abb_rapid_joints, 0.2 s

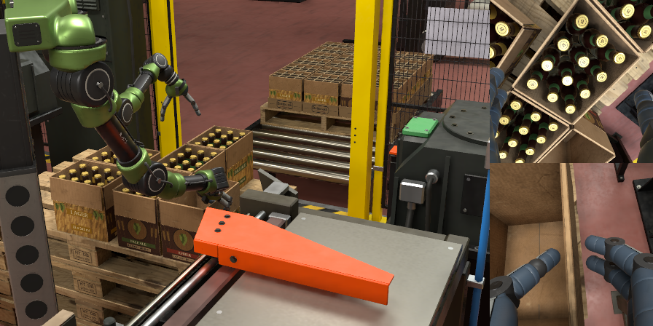R joints -35 24 50 58 -58 39, 551 223 786, 46 47 -75, 71 -71 0, 25, tips 0 -20 146, 12 22 147, -12 22 147. L joints 52 34 77 36 -86 122, 520 676 993, 7 5 -100, 98 -18 6, 126, tips 0 75 145, 12 -74 147, -12 -74 147. Torso joints 670. Camera -36 -1910 1862, 28 88 -38, 95 -31 -2
T_ROB_R: MoveAbsJ [-34.7,23.8,50.5,58.2,-58.4,38.9], vmax, fine, tool0;
T_ROB_R: g_MoveTo 25.3;
T_ROB_R: Set_thumb [0.0,-20.1,145.8];
T_ROB_R: Set_index [11.5,22.2,146.8];
T_ROB_R: Set_middle [-11.5,22.2,146.8];
T_ROB_L: MoveAbsJ [52.2,34.1,77.5,36.2,-85.7,122.0], vmax, fine, tool0;
T_ROB_L: g_MoveTo 126.1;
T_ROB_L: Set_thumb [0.0,75.2,145.4];
T_ROB_L: Set_index [11.5,-74.1,146.5];
T_ROB_L: Set_middle [-11.5,-74.1,146.5];
Set_torso [670.5];

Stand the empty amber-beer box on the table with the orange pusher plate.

T_ROB_R: MoveAbsJ [-34.8,25.0,47.3,59.2,-57.4,37.1], vmax, fine, tool0;
T_ROB_R: g_MoveTo 15.8;
T_ROB_R: Set_thumb [0.0,-14.1,145.8];
T_ROB_R: Set_index [11.5,17.2,146.8];
T_ROB_R: Set_middle [-11.5,17.2,146.8];
